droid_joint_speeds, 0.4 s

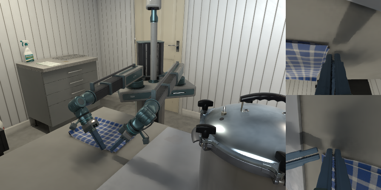R joints 34 129 130 38 -84 -169, 700 -435 29, 43 44 -79, -58 -53 -62, 4. L joints -29 221 223 41 -86 -85, 727 -388 36, -25 -60 -76, 92 -39 0, 4. Torso joints 488. Camera 1536 -403 597, -92 18 -35, 20 98 -1

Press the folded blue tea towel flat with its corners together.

[0.00, 0.000, 0.000, -0.01, 0.00, 0.01, 0.91, 0.01, -0.018, -0.018, 0.00, 0.00, -0.01, 0.91, -0.002]
